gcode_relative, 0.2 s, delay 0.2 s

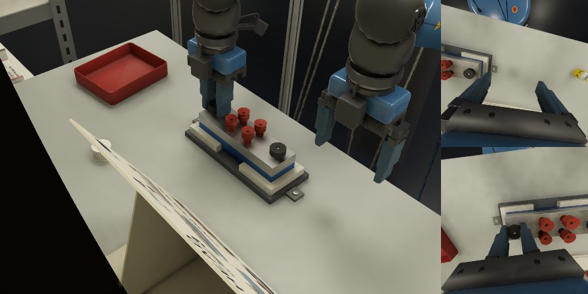R 441 -67 73, 0 0 -100, -5 100 0, 27. L 424 207 130, 0 0 -100, 0 100 0, 94. Base. Camera 920 455 608, -51 -54 -67, -73 68 1

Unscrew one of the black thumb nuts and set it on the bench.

T1 G91 G1 X0.0 Y0.0 Z0.0 A0.0 B0.0 C2.6 S0.0
